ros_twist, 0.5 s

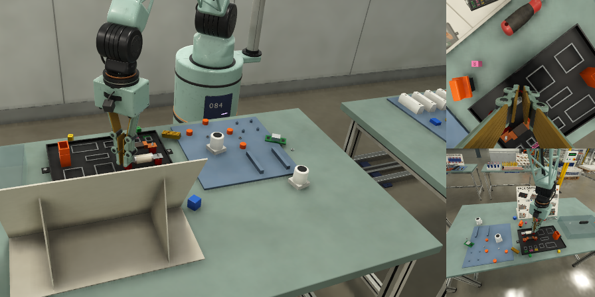R 625 -504 856, 1 1 -100, -72 -70 -1, 9. Base. Camera 1671 -718 1617, -74 37 -56, 38 92 10

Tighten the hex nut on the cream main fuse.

twist: {linear: {x: -0.021, y: -0.007, z: 0.000}, angular: {x: 0.00, y: 0.02, z: -1.59}}
gripper: {position: 0.000}
cmd_vel: {linear: {x: 0.000, y: 0.000}, angular: {z: 0.000}}
